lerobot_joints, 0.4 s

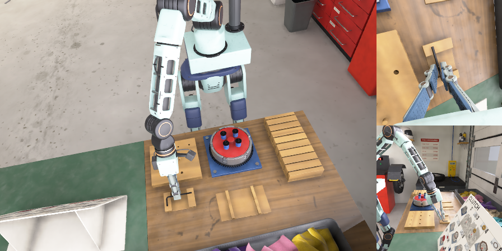R joints 23 50 -5 94 34 22 -146, 604 -238 31, 35 0 -94, 94 1 35, 11. Torso joints 430. Base. Camera 1024 -134 903, -63 -2 -77, 13 98 -13
{"j1.pos": 23.1, "j2.pos": 49.5, "j3.pos": -4.6, "j4.pos": 93.6, "j5.pos": 34.0, "j6.pos": 21.9, "j7.pos": -146.0, "grip.pos": 8, "t1.pos": 430.0, "forward.pos": 0.0, "left.pos": 0.0, "turn_left.pos": 0.0}

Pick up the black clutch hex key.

{"j1.pos": 23.2, "j2.pos": 49.7, "j3.pos": -4.5, "j4.pos": 93.6, "j5.pos": 34.0, "j6.pos": 21.8, "j7.pos": -146.0, "grip.pos": 0, "t1.pos": 430.0, "forward.pos": 0.0, "left.pos": -0.1, "turn_left.pos": 0.0}
